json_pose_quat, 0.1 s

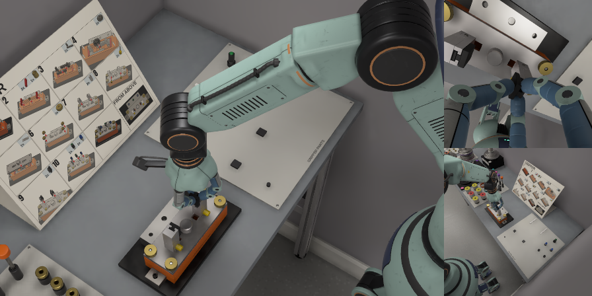R 434 217 136, 1 -9 -100, 1 -100 9, 11, tips 0 -14 145, 12 6 146, -12 7 146. Base. Camera 47 704 1153, 32 -49 -81, -83 -56 0
{"arm": {"position": [0.434, 0.217, 0.136], "rotation": [0.044, 0.999, 0.005, 0.005], "gripper": 0.011, "thumb": [0.000, -0.014, 0.145], "index": [0.012, 0.006, 0.146], "middle": [-0.012, 0.007, 0.146]}, "base": [0.000, 0.000, 0.000]}

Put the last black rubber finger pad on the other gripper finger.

{"arm": {"position": [0.434, 0.217, 0.130], "gripper": 0.000, "thumb": [0.000, -0.010, 0.144], "index": [0.002, 0.003, 0.141], "middle": [-0.003, 0.003, 0.142]}}
